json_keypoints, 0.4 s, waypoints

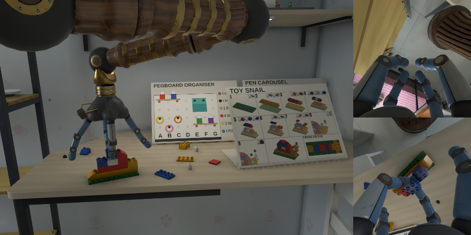R 499 -144 90, 0 0 -100, 85 53 0, 25, tips 0 -21 178, 115 0 176, 0 23 178, -124 0 174. L 387 428 295, 0 0 -100, 0 -100 0, 30, tips 0 25 178, 25 0 178, 0 -25 178, -25 0 178. Camera -227 -487 374, 96 17 -23, 17 -99 -2
{"right": {"points": [498.7, -144.0, 210.4, 479.5, -155.6, 90.4, 517.6, -131.9, 90.4], "thumb": [0.0, -21.0, 178.1], "index": [115.2, -0.1, 176.5], "middle": [0.0, 23.4, 177.8], "ring": [-123.9, 0.4, 174.2]}, "left": {"points": [386.4, 427.4, 414.8, 386.5, 402.9, 294.7, 386.7, 452.5, 294.9], "thumb": [0.0, 24.5, 178.5], "index": [24.7, 0.0, 178.3], "middle": [0.0, -24.7, 178.3], "ring": [-24.7, 0.0, 178.4]}}

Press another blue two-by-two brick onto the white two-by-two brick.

{"right": {"points": [498.6, -145.1, 208.7, 485.5, -153.3, 88.7, 511.2, -137.0, 88.7], "thumb": [0.0, -0.9, 166.0], "index": [115.1, -0.1, 176.5], "middle": [-0.6, -6.6, 158.8], "ring": [-128.9, 0.4, 170.9]}, "left": {"points": [386.3, 427.7, 414.7, 386.4, 403.1, 294.7, 386.6, 453.0, 294.8], "index": [25.1, 0.0, 178.5], "middle": [0.0, -25.1, 178.5], "ring": [-25.1, 0.0, 178.5]}}
